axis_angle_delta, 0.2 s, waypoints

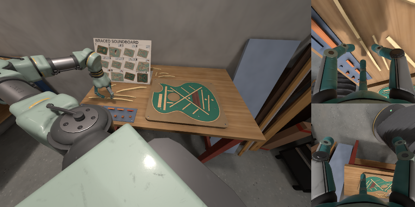R 331 -299 220, 0 0 -100, -35 94 0, 142, tips 0 -82 147, 71 41 147, -71 41 147. L 196 609 54, 0 0 -100, 78 63 0, 47, tips 0 32 147, 27 -16 146, -27 -16 146. Base. Head 45 50. Camera 77 56 531, 45 45 -77, 71 -71 0

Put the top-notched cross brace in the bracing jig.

right position: 0.0 0.0 0.0; rotation: 0.92 0.39 -0.01 0.1; index: 0.0 0.0 0.0; middle: 0.0 0.0 0.0
left position: -0.1 0.3 -1.5; rotation: -0.81 -0.59 0.00 0.5; gripper: 3.1; thumb: 0.0 -0.5 0.0; index: -0.9 0.5 0.0; middle: 0.9 0.5 0.0
base: 0.0 0.0 0.0
